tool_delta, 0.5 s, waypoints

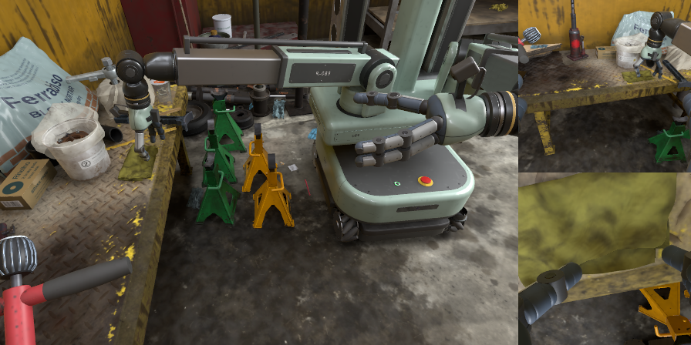R -334 538 689, -9 100 -2, 10 3 100, 75, tips 0 -28 145, 12 54 147, -12 74 146. L 147 265 388, -96 18 20, 20 0 98, 126, tips 0 75 145, 12 -74 147, -12 -74 147. Camera 1024, -3 68 73, 100 4 0

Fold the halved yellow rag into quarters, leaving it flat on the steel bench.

R499506520501496500499t500500500i500500500m500499501 L500500500500500499500
